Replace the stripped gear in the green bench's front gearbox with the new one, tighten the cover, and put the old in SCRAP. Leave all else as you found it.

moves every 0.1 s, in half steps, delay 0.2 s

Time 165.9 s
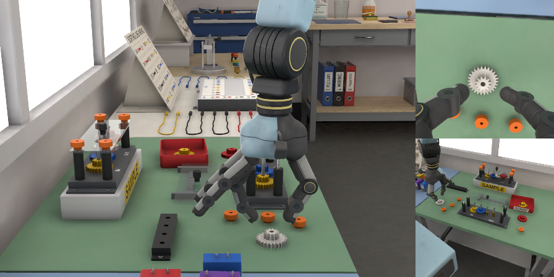C516 R525601489499600500400499503042t500466676i530624657m500532678r470624657e563428526

R501522502
R501516502
R500510500
hold
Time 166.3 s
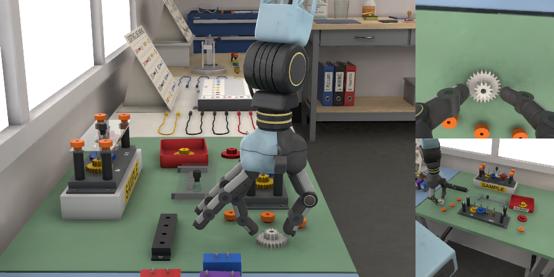C516 R526607489499600500400499503042t500466676i530624657m500532678r470624657e560432523

hold
hold
Rt500503500m500497500
Rt500505500m500495500
hold
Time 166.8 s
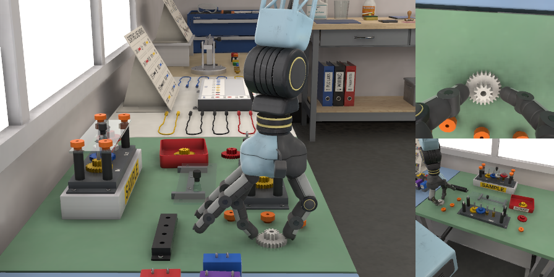C516 R526609490499600499400499503042t500466676i530624657m500532678r470624657e559433522

Rt500505500m500495500
Rt500505500m500500499
Rm500501500
Rt500504500m500501500
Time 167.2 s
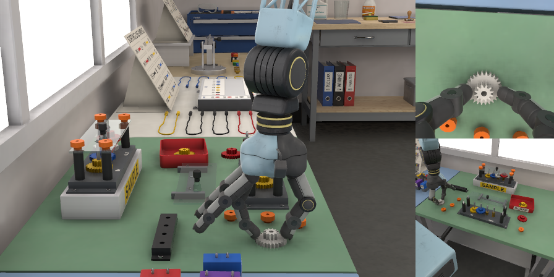C516 R526609490499600500400499503034t500471676i530624657m500528678r470624657e559433522

Rt500504500
Rt500504500
Rt500502499i500499501m500495498r500499501
Rt500504498i500495505m500489497r500494505
Rt500507497i500493506m500485495r500493506
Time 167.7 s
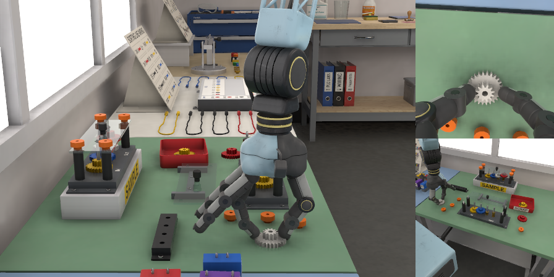C516 R526609490499600500400499503031t500475676i530624657m500529678r470624657e559433522

Ri500492506m500485496r500492506
Ri500492506r500492506
Ri500492506r500492506
Ri500492505r500492505
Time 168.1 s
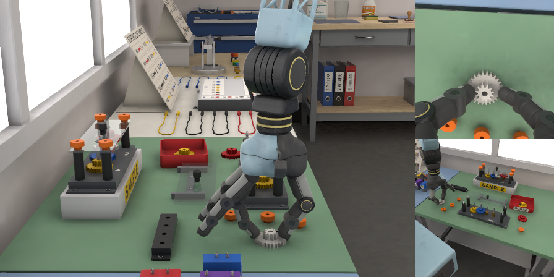C516 R526609490499600499400499503031t500475676i530616664m500529678r470617663e559433522

Ri500492505r500492505
R500492500i500492505r500492505
R499476503i500492505r500492505
R499454507i500492504r500492505
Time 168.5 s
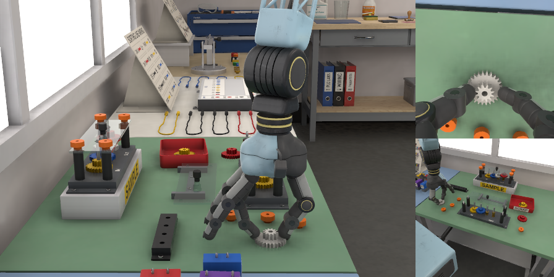C516 R526609490499600500400499503031t500475676i530607670m500529678r470607670e559433522

R498434517
R495422537e538450564
R496422562500498500500i500496502r500499500e540450581
R495434585
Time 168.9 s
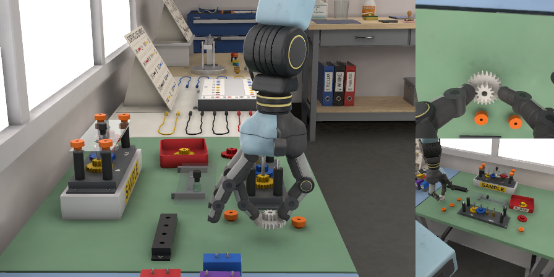C516 R525598492498600499400498503031t500475676i530598675m500529678r470599675e564427527

R493450598499498498500
R491464603501498497500r500498501
R493476610501498497500
R494484611
